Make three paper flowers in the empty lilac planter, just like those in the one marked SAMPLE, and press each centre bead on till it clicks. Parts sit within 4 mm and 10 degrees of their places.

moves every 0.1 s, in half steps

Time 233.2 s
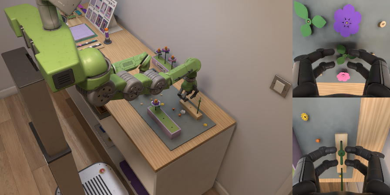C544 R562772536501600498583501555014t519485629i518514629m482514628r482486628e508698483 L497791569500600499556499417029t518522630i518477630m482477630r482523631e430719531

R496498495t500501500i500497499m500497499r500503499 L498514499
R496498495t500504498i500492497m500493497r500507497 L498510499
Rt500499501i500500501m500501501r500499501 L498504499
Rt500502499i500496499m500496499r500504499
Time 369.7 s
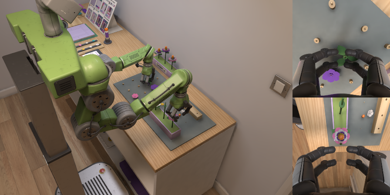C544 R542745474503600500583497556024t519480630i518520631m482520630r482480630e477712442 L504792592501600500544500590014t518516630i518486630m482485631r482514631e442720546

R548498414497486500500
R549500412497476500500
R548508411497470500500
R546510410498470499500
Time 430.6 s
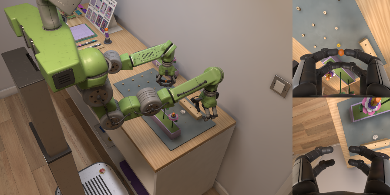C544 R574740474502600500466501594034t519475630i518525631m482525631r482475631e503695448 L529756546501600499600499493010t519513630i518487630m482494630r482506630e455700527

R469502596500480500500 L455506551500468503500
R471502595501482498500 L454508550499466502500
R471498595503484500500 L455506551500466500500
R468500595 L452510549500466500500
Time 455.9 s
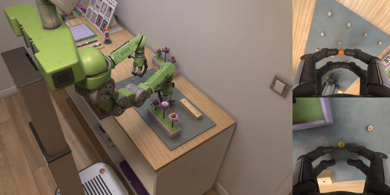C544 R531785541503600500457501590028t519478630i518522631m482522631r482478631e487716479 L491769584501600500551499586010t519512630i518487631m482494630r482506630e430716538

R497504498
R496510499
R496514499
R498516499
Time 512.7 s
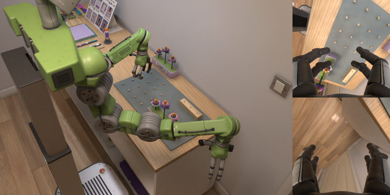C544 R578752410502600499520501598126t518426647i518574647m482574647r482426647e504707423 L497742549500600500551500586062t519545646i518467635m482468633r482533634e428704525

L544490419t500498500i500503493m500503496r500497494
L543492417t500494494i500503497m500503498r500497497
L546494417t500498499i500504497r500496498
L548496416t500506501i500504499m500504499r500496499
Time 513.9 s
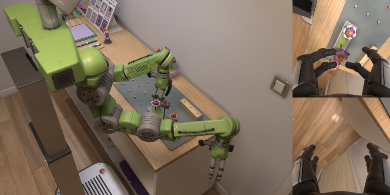C544 R578752410502600499520501598126t518426647i518574647m482574647r482426647e504707423 L523742503500600501551499586065t519562647i518482631m482483631r482518631e450704508

L503518492t500508500i500505500m500505500r500495500
L497510500i500505500m500505500r500495500
L496504502t500504500i500505500m500505500r500495500
Li500505500m500505500r500495500
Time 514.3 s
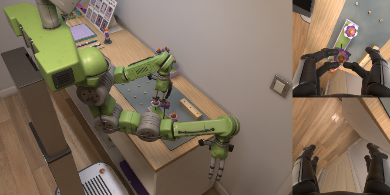C544 R578752411502600499520501598126t518426647i518574647m482574647r482426647e504707423 L523745502501600500551499586067t519571647i518488631m482489631r482512631e450707508

Li500505500m500505500r500495500
Lt500502500i500505500m500505500r500495500
Li500505500m500505500r500495500
Lt500500501i500501499m500501499r500499499
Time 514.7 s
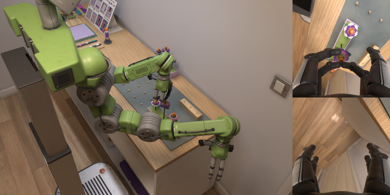C544 R578752410502600499520501598126t518426647i518574647m482574647r482426647e504707423 L523744502501600500551499586064t519573647i518493631m482493631r482507631e450707508

Lt500494502i500504497m500504497r500496497
Lt500496500i500502500m500503500r500497500
Li500502501
Lm500502500r500497500
Lt500499499
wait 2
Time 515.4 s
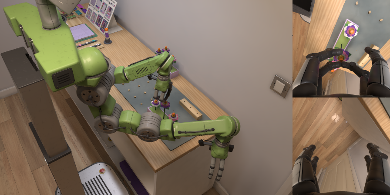C544 R578752410502600499520501598126t518426647i518574647m482574647r482426647e504707423 L523745502501600500551499586055t519567647i518496631m482494632r482506632e450707508

Lt500499500
hold
hold
hold
hold
hold
Lt500501502i500503498m500505497r500495497
Lt500505500i500501500m500502499r500498499
Lt500501500i500500501r500498499
Lt500500499i500499501m500502499
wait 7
Lt500503501i500501499m500503498r500497498
Lt500498503i500505497m500507496r500493496
Lt500492503i500509494m500511493r500489493
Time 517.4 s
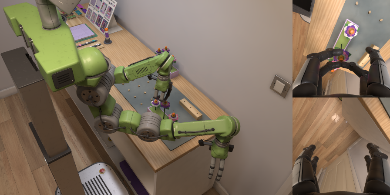C544 R578752410502600499520501598126t518426647i518574647m482574647r482426647e504707423 L523745502501600500551499586057t519570648i518498630m482494631r482506631e450707508

Lt500489503i500509494m500512492r500488492
Li500505497r500489493
hold
Lt500498500
hold
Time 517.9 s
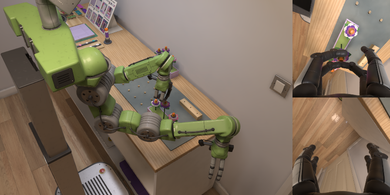C544 R578752410502600499520501598126t518426647i518574647m482574647r482426647e504707423 L523745502501600500551499586037t519558650i518506625m482494631r482506631e450707508

hold
Lr500488493
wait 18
L497500500
L497502498
L497504498
Re503502500 L497504500e500494500
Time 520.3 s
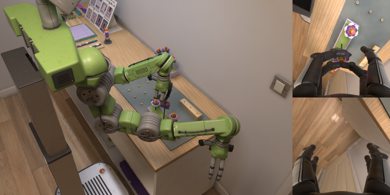C544 R578752410502600499520501598126t518426647i518574647m482574647r482426647e504707423 L523745502501600500551499586037t519558650i518506625m482494631r482506631e450707508

L497504500
L497502500
L494502501
L495502504m500512493
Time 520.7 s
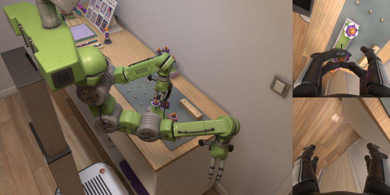C544 R578752410502600499520501598126t518426647i518574647m482574647r482426647e504707423 L523746502501600500551499586037t519558650i518506625m482494631r482506631e450707508

L494502505
L495502506
L495502506
L496500505
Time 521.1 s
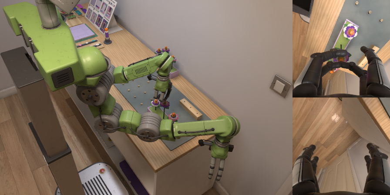C544 R578752410502600499520501598126t518426647i518574647m482574647r482426647e504707423 L523746503501600500551499586037t519558650i518506625m482494631r482506631e449707508

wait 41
L497498500
hold
L497496500
hold
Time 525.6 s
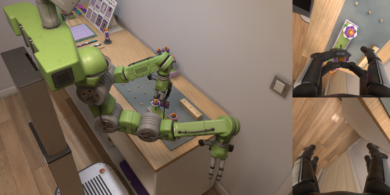C544 R578752410502600499520501598126t518426647i518574647m482574647r482426647e504707423 L523746503501600500551499586037t519558650i518506625m482494631r482506631e449707508

hold
L496496499
L494494501
L496494502
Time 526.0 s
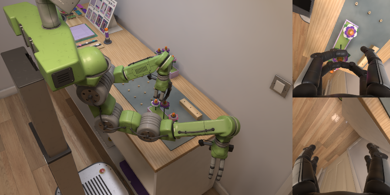C544 R578752410502600499520501598126t518426647i518574647m482574647r482426647e504707423 L523745503501600500551499586037t519558650i518506625m482494631r482506631e449706508

L496494502
L497492500
hold
hold
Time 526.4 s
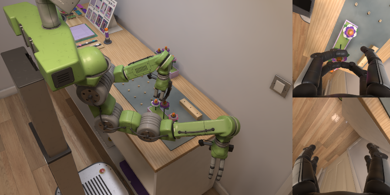C544 R578752410502600499520501598126t518426647i518574647m482574647r482426647e504707423 L523744503501600500551499586037t519558650i518506625m482494631r482506631e449706508

Le500478500
Le500478500
hold
hold
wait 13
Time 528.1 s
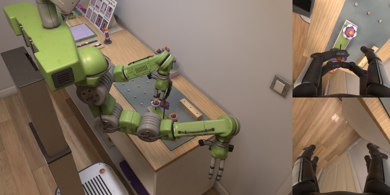C544 R578752410502600499520501598126t518426647i518574647m482574647r482426647e504707423 L523744503501600500551499586037t519558650i518506625m482494631r482506631e449705508

L496500495
L497500490
L497502490
L496504495
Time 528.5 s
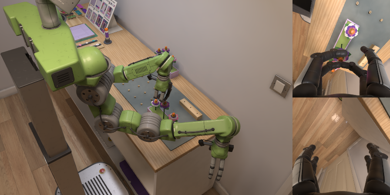C544 R578752410502600499520501598126t518426647i518574647m482574647r482426647e504707423 L523745502501600500551499586037t519558650i518506625m482494631r482506631e449705508

L497506498
L497504500
L497502500
L496502502
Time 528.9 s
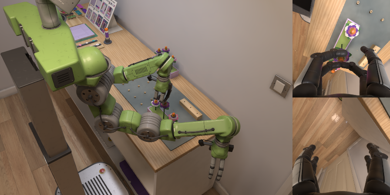C544 R578752410502600499520501598126t518426647i518574647m482574647r482426647e504707423 L523746501501600500551499586037t519558650i518506625m482494631r482506631e449706508

L496502502
L496502505
L495502506
L495502506
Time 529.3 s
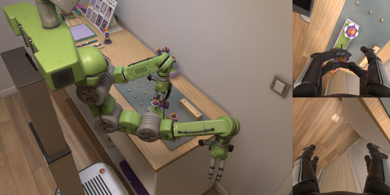C544 R578752410502600499520501598126t518426647i518574647m482574647r482426647e504707423 L523746502501600500551499586037t519558650i518506625m482494631r482506631e449706508

L495502506
L497502508
L495502506
L495502506
